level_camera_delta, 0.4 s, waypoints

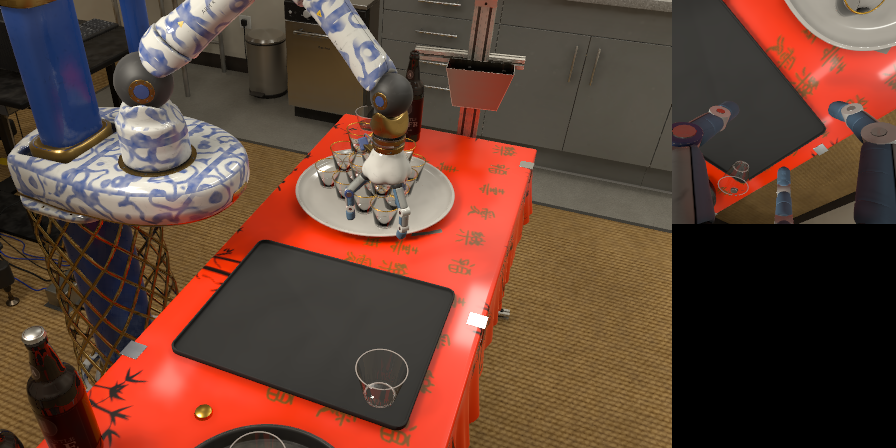R 100 685 986, 0 100 -1, 100 0 -5, 111, tips 0 -64 147, 55 32 147, -55 31 147. Base. Camera 865, 1 58 81, 100 -1 0

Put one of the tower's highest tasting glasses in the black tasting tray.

R506471645500524500501t500500500i501500500m500500500 B500500500
